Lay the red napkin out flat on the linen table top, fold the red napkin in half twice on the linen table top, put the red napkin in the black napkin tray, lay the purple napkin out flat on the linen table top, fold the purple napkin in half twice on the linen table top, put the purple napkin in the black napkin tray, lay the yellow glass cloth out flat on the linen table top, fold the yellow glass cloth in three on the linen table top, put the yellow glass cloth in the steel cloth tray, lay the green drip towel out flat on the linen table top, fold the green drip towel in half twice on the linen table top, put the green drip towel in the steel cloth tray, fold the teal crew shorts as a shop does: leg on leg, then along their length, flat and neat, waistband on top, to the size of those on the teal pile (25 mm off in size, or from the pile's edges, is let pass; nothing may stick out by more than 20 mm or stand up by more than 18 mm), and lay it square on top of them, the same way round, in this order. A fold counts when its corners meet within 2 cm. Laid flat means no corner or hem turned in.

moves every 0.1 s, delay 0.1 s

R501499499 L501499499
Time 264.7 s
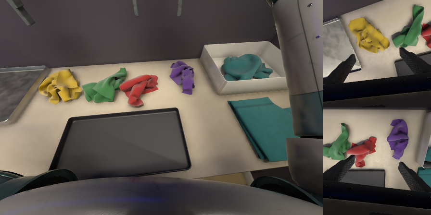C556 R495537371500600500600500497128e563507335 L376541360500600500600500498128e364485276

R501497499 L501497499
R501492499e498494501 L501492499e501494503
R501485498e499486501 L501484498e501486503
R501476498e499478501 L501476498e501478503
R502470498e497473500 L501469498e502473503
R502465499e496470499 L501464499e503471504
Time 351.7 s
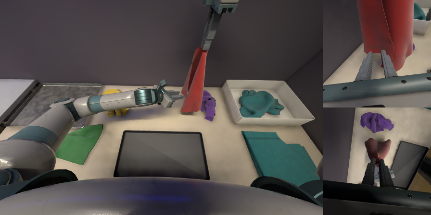C556 R541563366500600500505500400012e611502317 L527632364571551549557500418025e396608319

R498499501500519500500e494494500 L486491488500496500500
R498499501500518500500 L487491488500496500505
R498499501500516500500 L489492490
R498499500501512500500 L492494491500498500500
R499499500501508500500 L494496494
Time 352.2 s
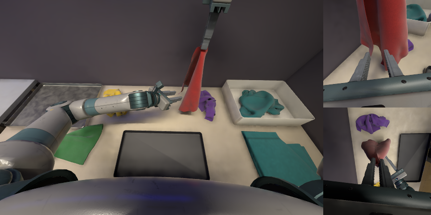C556 R540563367500600500480500402012e609500316 L521628360568551553562500421040e393609317

hold
hold
hold
hold
hold
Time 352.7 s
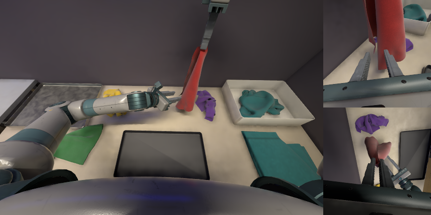C556 R540563367500600501475501403012e609499316 L520628359568551553562500422040e392609316

hold
hold
hold
hold
hold
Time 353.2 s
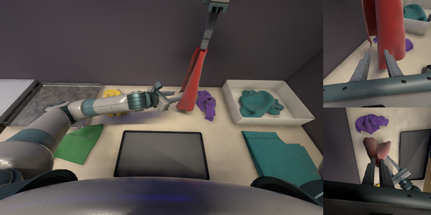C556 R540563367500600501475501403012e609499316 L520628359568551553562500422040e392609316

hold
hold
hold
hold
L500501509500500500497
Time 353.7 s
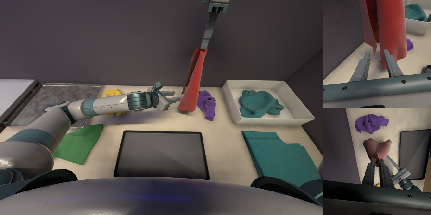C556 R540563367500600501475501403012e609499316 L520628359568551553562500422040e392609316

L500503519500500500496
L501505526
L504508527
L508510523
L513512518e513501506
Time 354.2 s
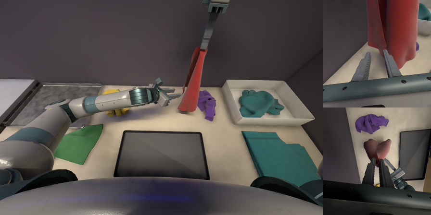C556 R540563367500600501475501403012e609499316 L521630367568551553562500422036e392608317

L517512513
R500499498 L520511508
L519510504
L516507501
L510503500
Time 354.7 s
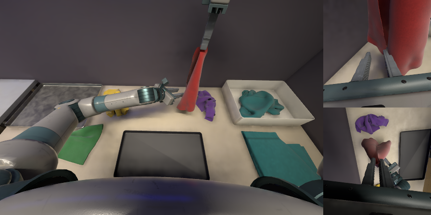C556 R540563367500600501475501403012e609499316 L528635372568551553562500422036e399610319

hold
hold
hold
hold
L500499499501500500488
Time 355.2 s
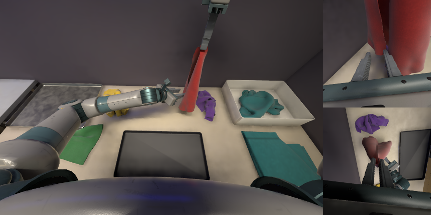C556 R540563367500600501475501403012e609499316 L530636372567551553562500422036e402611320

hold
hold
hold
L499499499500500500488
hold
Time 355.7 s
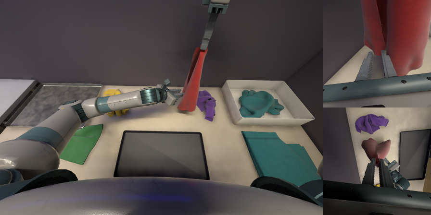C556 R540563367500600501475501403012e609499316 L530636372567551554562501422013e402612320

L499499499500500500488
hold
hold
hold
hold
